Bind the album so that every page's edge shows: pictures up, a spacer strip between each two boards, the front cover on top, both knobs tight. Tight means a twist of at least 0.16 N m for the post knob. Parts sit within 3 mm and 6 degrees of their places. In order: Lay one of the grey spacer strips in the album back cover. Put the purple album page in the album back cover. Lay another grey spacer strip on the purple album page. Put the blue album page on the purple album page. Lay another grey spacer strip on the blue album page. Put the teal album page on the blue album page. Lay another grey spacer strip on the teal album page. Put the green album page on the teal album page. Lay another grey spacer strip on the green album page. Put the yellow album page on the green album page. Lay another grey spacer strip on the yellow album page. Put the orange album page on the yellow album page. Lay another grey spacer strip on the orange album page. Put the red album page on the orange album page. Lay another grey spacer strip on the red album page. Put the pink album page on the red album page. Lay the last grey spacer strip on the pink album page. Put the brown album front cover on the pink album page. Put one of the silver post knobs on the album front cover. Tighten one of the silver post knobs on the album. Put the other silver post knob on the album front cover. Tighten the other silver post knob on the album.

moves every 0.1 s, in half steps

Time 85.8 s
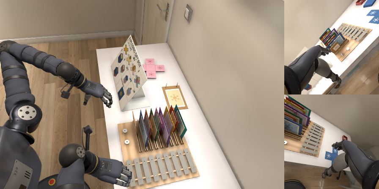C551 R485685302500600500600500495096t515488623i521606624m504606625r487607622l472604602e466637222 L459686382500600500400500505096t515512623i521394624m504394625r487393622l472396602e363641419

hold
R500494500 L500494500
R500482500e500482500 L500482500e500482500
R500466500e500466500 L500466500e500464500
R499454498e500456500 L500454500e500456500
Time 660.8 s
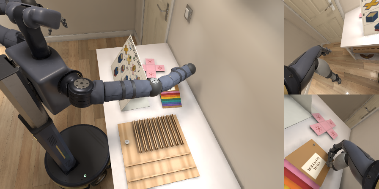C551 R571734473500600500468500595021t515527625i524562626m507562626r490540566l478539559e525672400 L377678523500600500433500426096t515512623i521394624m504394625r487393622l472396602e287633472

Rt501513497i499490498m499497498r500501498l501500498
Rt501516497i499490498m499496498r500500497
R499502498498514501500m500495498r500500497l501500497
R500504500498528501500t501514496i498491497r500500497
R499506498500532500500t501515496r500500497l500500498
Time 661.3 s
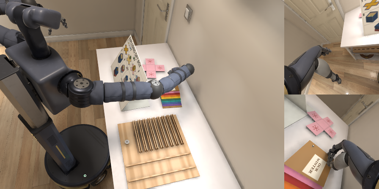C551 R571735473500600500481500598017t514529625i525559626m507562625r490540562l479539556e526671395 L377678523500600500433500426096t515512623i521394624m504394625r487393622l472396602e287633472

R499508498502534499500t503516495i497491497m499494497r500500497l500500498e512486455
R502508499500534500500t504518495i497490497m499492497r500500497l500500498
R502508499500534500500l500501498
R502508499500534500500t505519494r500501497l500501498
R502508499500532500500l500501498
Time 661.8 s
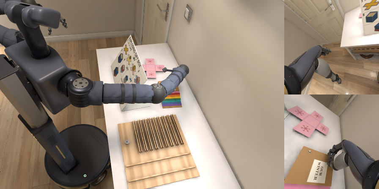C551 R571735473500600500512500599017t514529624i524559626m506562625r490541558l479540553e528667386 L377678523500600500433500426096t515512623i521394624m504394625r487393622l472396602e287632472

R503508497500522500500l500501498
hold
R502508499i498489496r500501499l500501499
hold
R502508499498502501500
R501508498498514501500r499502499
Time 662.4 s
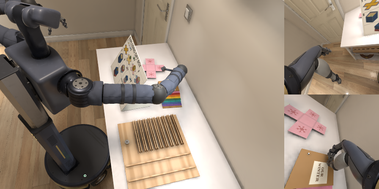C551 R571735473500600501519499598017t514529624i525559626m506562625r490542556l478542551e529666384 L377678523500600500433500426096t515512623i521394624m504394625r487393622l472396602e287632472

R501508498498526501500
R501508498498532501500
R502506499500534500500e502470501
R502506499500534500500
R502506499498534501500
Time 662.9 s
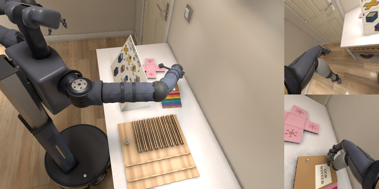C551 R571735473500600501545499589017t514529624i525559626m506562625r490543555l478542551e529659383 L377678523500600500433500426096t515512623i521394624m504394625r487393622l472396602e287633472

R502508499498536501500
R499508498498534501500
R499506498498520499500
hold
R500506500498502501500
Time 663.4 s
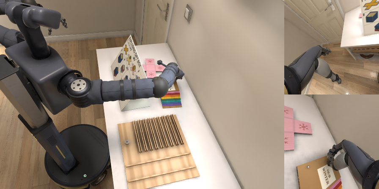C551 R571735473500600500563499578017t514529624i525559626m506562625r490543555l478542551e529655385 L377678523500600500433500426096t515512623i521394624m504394625r487393622l472396602e287633472

hold
R499506498500502500500
R499506498500514500500
R499508498498526501500
R500508500498534501500e500506513
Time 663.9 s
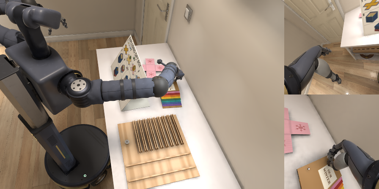C551 R571735473500600501571499571017t514529624i525559626m506562625r490543555l478542551e529654386 L377678523500600500433500426096t515512623i521394624m504394625r487393622l472396602e287633472

R500506500498536501500t505518495i497489496 Le499502502
R500506500500534500500
R500508500498534501500
R499506498498536501500
R499506498498532501500
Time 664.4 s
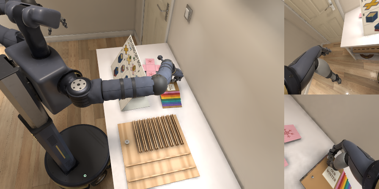C551 R572735473500600501589500545017t515529624i524559626m506562625r490543555l478542551e528655390 L377678523500600500433500426096t515512623i521394624m504394625r487393622l472396602e287633472

R499508498498520501500
hold
hold
hold
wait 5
R499508498498516501500e496496516
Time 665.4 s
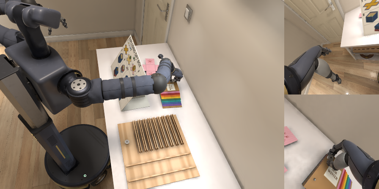C551 R572735473500600500593500537017t515529624i524559626m506562625r490543555l478542551e528656391 L377678523500600500433500426096t515512623i521394624m504394625r487393622l472396602e287633472

R499508498498530501500
R498508501498534501500
R498508501498534501500
R498508499500536500500
R498508499500536500500
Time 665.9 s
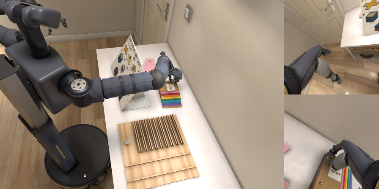C551 R572735473501600501600499509017t515529624i524559626m506562625r490543555l478542551e526656398 L377678523500600500433500426096t515512623i521394624m504394625r487393622l472396602e287633472

R498508501498534501500
R498506501499532502500
R498506501499520502500e493502525 Le502500499
R498506501498508501500
hold
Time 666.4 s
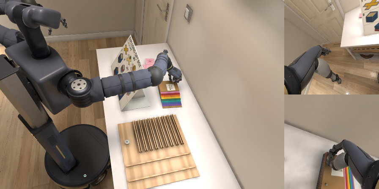C551 R572735473501600500599500487017t515529624i524559626m506562625r490543555l478542551e525656404 L377678523500600500433500426096t515512623i521394624m504394625r487393622l472396602e287633472

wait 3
Rt502514496i498491497m500494497
Rt501505499i499497499m500498499
Rt500499500i500501500m500501500
Rt500498500i500502500m500502500
R498506501t500497500i500503500m500503500
Rt500496500i500504500m500504500
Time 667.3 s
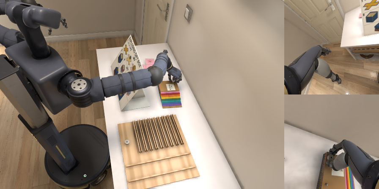C551 R572735473501600500599499487021t515527624i524561626m506565625r490543555l478542551e525657404 L377678523500600500433500426096t515512623i521394624m504394625r487393622l472396602e287633472

Rt500489499i501516499m500511500r500498504l501498503
Rt500488500i500517499m500508500l500499503
Rt500489500i499516499r500498507l501498505
Ri499505500r500500504l500499503
R500502500500498500500i500497501m501502501r500500503
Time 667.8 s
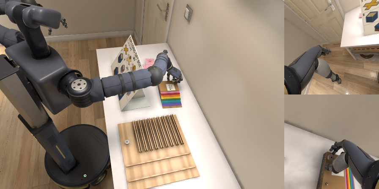C551 R571735473500600500599500487047t515515624i523580625m506573625r490541562l479540556e525657404 L377678523500600500433500426096t515512623i521394624m504394625r487393622l472396602e287633472

R500500500500484500500t500503500r500500504l500499504
R499498498500470500500t500502500i500499500m500501500
R501496498500462500500t500508500i500499500m500498500r500500502l501500502
R502494499500460500500t501514498i499496499m500494498r500500497l501501498
R500494500500460500500t501518497i499493499m500492498r500500497
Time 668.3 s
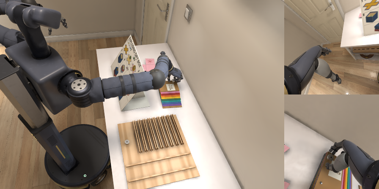C551 R572735473500600500599500513037t515522624i524575625m506572625r490541565l479539559e527656397 L377678523500600500433500426096t515512623i521394624m504394625r487393622l472396602e287633472

R498498501500462500500t500497501i500499500m500503501r500499501l500500501e505492469
R500500500502462501500r500500502l500500502 Le500502500
R500500500501462502500t499489502r500500502
R501500498500462500500t500496500r500500501
R501502498500460500500
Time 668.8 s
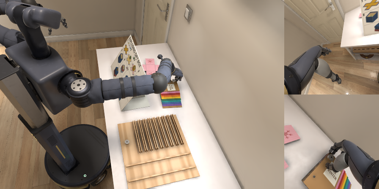C551 R571735473500600499588500547040t515519625i524574625m506574626r490540566l479539559e528654390 L377678523500600500433500426096t515512623i521394624m504394625r487393622l472396602e287633472

R500500500502460499500
R499500498502462499500
R499500498500462500500
R500500500500462500500
R500500500500462500500
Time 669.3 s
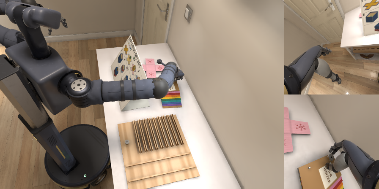C551 R571735473501600500566500575040t515519624i524574625m506575626r490540566l479539559e529656384 L377678523500600500433500426096t515512623i521394624m504394625r487393622l472396602e287633472

R500500500500460500500
R500500500500460500500
R500500500500460500500
R499500498500460500500
R499500498500460500500
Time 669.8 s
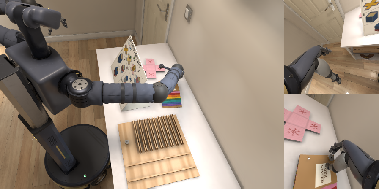C551 R571735473500600500535500594040t515519624i524574625m506575626r490540566l479539559e529662383 L377678523500600500433500426096t515512623i521394624m504394625r487393622l472396602e287633472

R500500500500462500500
R500500500500460500500
R500500500500460500500
R500500500500460500500
R498500501500462500500e494512535
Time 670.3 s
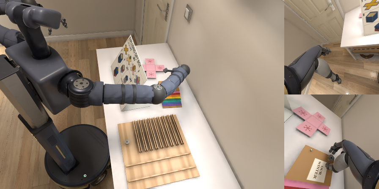C551 R571735473500600500499500600041t515519624i524574625m506575626r490540566l479539559e528669387 L377678523500600500433500426096t515512623i521394624m504394625r487393622l472396602e287633472

R499500498500462500500
R500500500500460500500
R500502500500462500500
R500500500500478500500
hold
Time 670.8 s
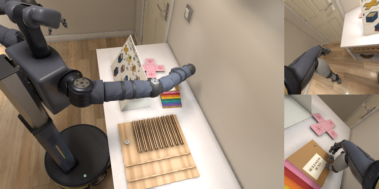C551 R571735473500600501469499595041t515519624i524574625m506575626r490540566l479539559e525672399 L377678523500600500433500426096t515512623i521394624m504394625r487393622l472396602e287633472

hold
hold
hold
hold
R504498499t500506500i500495500m500494500
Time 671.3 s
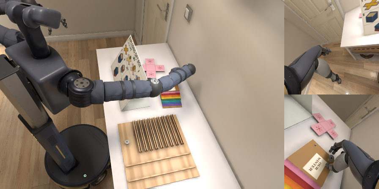C551 R571735473500600500469500595041t515519624i524574625m506575626r490540566l479539559e525672399 L377678523500600500433500426096t515512623i521394624m504394625r487393622l472396602e287633472

R508498498500498500500
R506498498i500495500m500494500
R502500501t500504500i500495500m500494500
Rt500504500i500495500m500494500
Rt500504500i500495500m500494500
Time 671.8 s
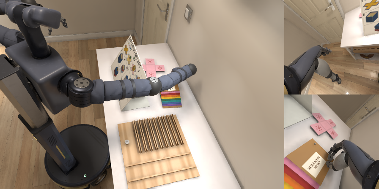C551 R572734472500600500468500595024t515526624i524566625m506565626r490540566l479539559e524672401 L377678523500600500433500426096t515512623i521394624m504394625r487393622l472396602e287633472

Rt500504500i500495500m500494500
Rt500505500i500499500m500499499
Rt500502499i500498499m500498498
Rt500507498i499496499m500495498r500500499l500500499
Rt501512496i499493498m500492497r500500497l500500497
R500500500500504500500t501514496i499492498m500492497
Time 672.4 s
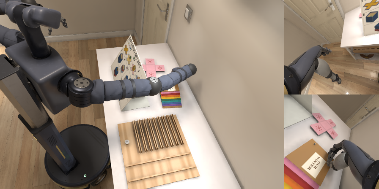C551 R572734473500600500468500595018t515530624i524563625m507562625r490540564l479539557e524672401 L377678523500600500433500426096t515512623i521394624m504394625r487393622l472396602e287633472

R500500500499514498500t501514496i499492498r500500497
R500502500499526498500r500500497l501501498
R499504498500534500500l501501498
R501506498501536502500t502514496r500500497l501501498e512488455
R502506499500534500500r500501497l500500498
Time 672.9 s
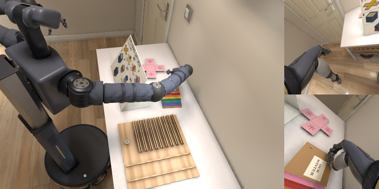C551 R572735473500600500494500600018t515530624i524563625m507562625r490540560l479540554e527670391 L377678523500600500433500426096t515512623i521394624m504394625r487393622l472396602e287633472

R500506500500534500500
R500504500500534500500m499493498r500501497l500500498
R500504500500532500500
R500504500500520500500
Rt503514496r500501499l500501499
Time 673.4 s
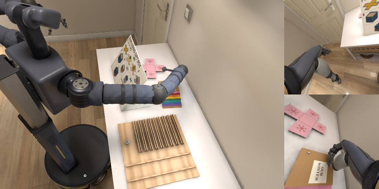C551 R572735473500600500518500598017t515530624i524562625m506561625r490541557l479541552e529666384 L377678523500600500433500426096t515512623i521394624m504394625r487393622l472396602e287633472

hold
hold
R500504500498514501500
R498506501498528501500
R498506501500534500500e503470495
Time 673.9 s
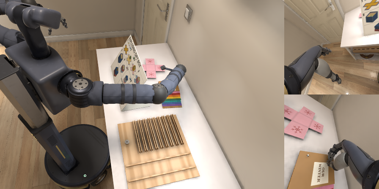C551 R572735473500600500531500595017t515529624i524562625m506561625r490542556l478541551e529664383 L377678523500600500433500426096t515512623i521394624m504394625r487393622l472396602e287633472

R498504501500534500500
R498504501500534500500
R498504501500534500500
R498506501498534501500
R499506502498532501500
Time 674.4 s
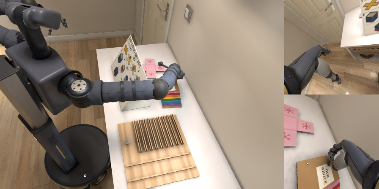C551 R572735473500600501559499581017t515530624i524562625m506561625r490542556l478541551e529657384 L377678523500600500433500426096t515512623i521394624m504394625r487393622l472396602e287634472

R499506502498520501500
hold
hold
hold
R498506501498514501500
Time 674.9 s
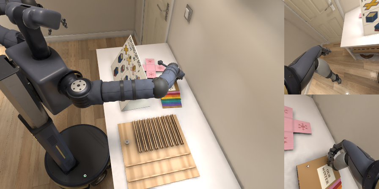C551 R572735473500600501564500577017t515530624i524562625m506561625r490542556l478541551e529655385 L377678523500600500433500426096t515512623i521394624m504394625r487393622l472396602e287634472

R498504501498528501500
R498504501498534501500t504514496r500501499e499502511
R498506501498536501500
R500504500499536498500
R499504502499534498500
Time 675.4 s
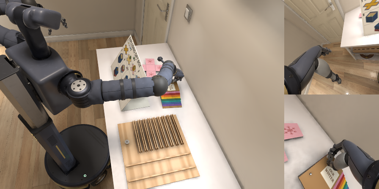C551 R572735472500600501585499553017t516530624i524563626m506561625r490543556l478542551e528655388 L377678523500600500433500426096t515512623i521394624m504394625r487393622l472396602e287634472

R499504502498534501500
R501504502498532501500
R500504500498520501500
R500504500500508500500
hold
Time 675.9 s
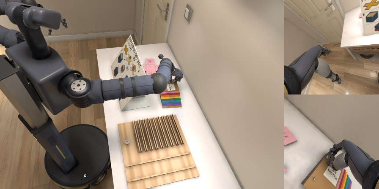C551 R572735473500600501593499537017t516530624i524563626m506561625r490543556l478542551e528655391 L377678523500600500433500426096t515512623i521394624m504394625r487393622l472396602e287634472

hold
hold
R501504502498514501500
R501504502498528501500
R501504502498534501500
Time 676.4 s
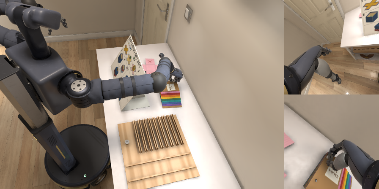C551 R572735473500600501597500525017t516530624i524563626m506561625r490543556l478542551e528655393 L377678523500600500433500426096t515512623i521394624m504394625r487393622l472396602e287634472

R501504502498536501500
R501504502498536501500e492502536
R501504502498534501500 Le500496500
R501504502500534500500e489500534
R500504500500532500500
